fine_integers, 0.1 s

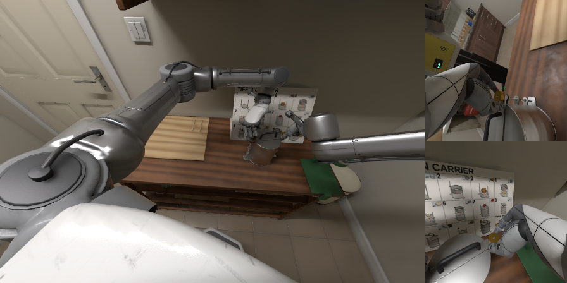R 656 -84 176, 11 33 -94, 94 -34 -1, 12, tips 15 31 134, 17 69 135, 7 48 68, -11 46 60. L 576 46 177, -12 -33 -93, 94 -35 0, 12, tips 15 -31 134, 16 -70 135, 7 -48 68, -12 -47 60. Base. Head 25 51. Camera 126 32 659, 57 27 -78, 43 -90 0
65580,-8373,17579,-23745,-16717,-4201,1160,1531,3074,13399,1683,6901,13540,736,4807,6812,-1094,4628,6026,57558,4583,17695,23821,16577,-4364,1163,1542,-3132,13382,1641,-7004,13523,736,-4825,6818,-1154,-4682,6034,0,0,0,4404,8898

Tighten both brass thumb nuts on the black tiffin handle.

65555,-8335,17565,-23733,-16752,-4176,0,1531,3173,13349,1682,6808,13494,730,4738,6856,-1092,4631,6019,57580,4543,17669,23848,16608,-4280,0,1541,-3176,13335,1678,-6892,13482,733,-4779,6861,-1107,-4621,6048,23,-9,-3,4402,8895
